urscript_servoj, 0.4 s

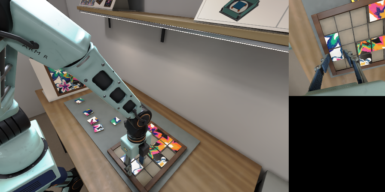R joints 70 30 38 126 -34 33 -98, 335 -230 47, 1 0 -100, 100 2 1, 58. Torso joints 330. Base. Camera 127 -456 598, 59 58 -56, 73 -69 6
servoj([1.2244, 0.5259, 0.6643, 2.2076, -0.5928, 0.5797, -1.7044])
rq_move(148)
set_torso([0.330])
set_base([0.000, 0.000, 0.0000])

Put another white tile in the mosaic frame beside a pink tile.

servoj([1.2385, 0.4491, 0.7276, 2.2463, -0.5264, 0.6047, -1.7102])
